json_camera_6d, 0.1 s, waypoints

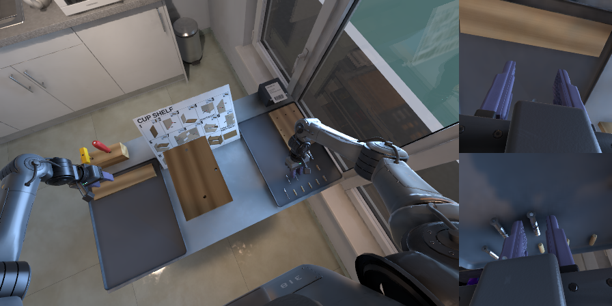R 322 99 960, 18 66 73, 92 -38 12, 26. L -511 112 801, 4 27 96, 91 -41 7, 47. Base. Camera 965, 0 -33 -94
{"right": {"position": [0.322, 0.099, 0.960], "rotation": [-0.362, -0.649, 0.669, 0.915, -0.384, 0.122], "gripper": 0.026}, "left": {"position": [-0.511, 0.112, 0.801], "rotation": [-0.412, -0.874, 0.258, 0.910, -0.408, 0.074], "gripper": 0.047}, "base": [0.000, 0.000, 0.000]}

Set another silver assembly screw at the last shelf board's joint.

{"right": {"position": [0.322, 0.099, 0.962], "rotation": [-0.370, -0.646, 0.667, 0.911, -0.393, 0.125], "gripper": 0.026}, "left": {"position": [-0.511, 0.112, 0.801], "rotation": [-0.412, -0.874, 0.258, 0.910, -0.408, 0.074], "gripper": 0.047}, "base": [0.000, 0.000, 0.000]}
